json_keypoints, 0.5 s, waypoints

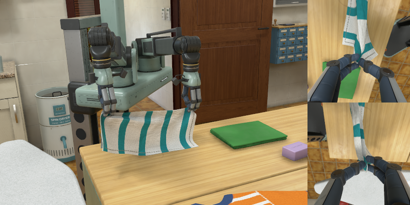R 258 -638 1044, 0 0 -100, 78 -63 0, 0, tips 0 7 141, 12 24 146, -12 24 146. L 465 -357 982, -1 -1 -100, -78 63 0, 0, tips 0 7 142, 12 -6 145, -12 -6 145. Camera 853 -1560 1404, -39 87 -30, 92 40 -4
{"right": {"points": [258.2, -637.7, 1164.3, 249.9, -631.5, 1044.4, 265.5, -644.0, 1044.3], "thumb": [0.0, 6.9, 140.8], "index": [11.5, 23.7, 145.8], "middle": [-11.5, 23.7, 145.7]}, "left": {"points": [466.6, -355.4, 1101.9, 457.3, -350.5, 982.0, 472.9, -363.1, 981.9], "thumb": [0.0, 6.9, 142.5], "index": [11.5, -5.7, 145.5], "middle": [-11.5, -6.0, 145.4]}}

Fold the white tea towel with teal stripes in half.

{"right": {"points": [258.1, -637.8, 1164.5, 249.8, -631.6, 1044.5, 265.4, -644.1, 1044.5], "thumb": [0.0, 19.4, 132.2], "index": [11.5, 9.3, 141.5], "middle": [-11.5, 9.7, 141.4]}, "left": {"points": [465.7, -355.0, 1102.0, 457.5, -350.4, 982.0, 473.1, -363.0, 982.1], "thumb": [0.0, -8.7, 134.3], "index": [11.5, 7.6, 138.7], "middle": [-11.5, 9.4, 137.5]}}
